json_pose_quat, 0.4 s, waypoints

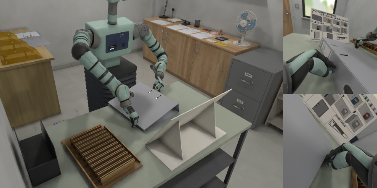R 610 -230 817, 0 0 -100, 100 4 0, 0, tips 11 42 102, 21 38 103, 2 43 106. L 429 71 841, 4 -82 -57, -100 -5 0, 0, tips 10 -35 103, 18 -41 105, 4 -45 105. Base. Camera 1357 -791 1601, -66 54 -53, 62 79 3
{"right": {"position": [0.610, -0.230, 0.817], "rotation": [0.000, 0.694, 0.720, 0.000], "gripper": 0.000, "thumb": [0.011, 0.042, 0.102], "index": [0.021, 0.038, 0.103], "middle": [0.002, 0.043, 0.106]}, "left": {"position": [0.429, 0.071, 0.841], "rotation": [0.319, 0.643, -0.610, 0.336], "gripper": 0.000, "thumb": [0.010, -0.035, 0.103], "index": [0.018, -0.041, 0.105], "middle": [0.004, -0.045, 0.105]}, "base": [0.000, 0.000, 0.000]}

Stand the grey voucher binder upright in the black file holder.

{"right": {"position": [0.630, -0.185, 0.817], "rotation": [0.019, 0.664, 0.748, 0.011], "thumb": [0.009, 0.040, 0.102], "index": [0.022, 0.041, 0.105], "middle": [0.002, 0.044, 0.106]}, "left": {"position": [0.413, 0.087, 0.841], "rotation": [0.310, 0.633, -0.636, 0.315], "gripper": 0.027, "thumb": [0.011, -0.020, 0.104], "index": [0.018, -0.063, 0.105], "middle": [0.004, -0.057, 0.106]}}
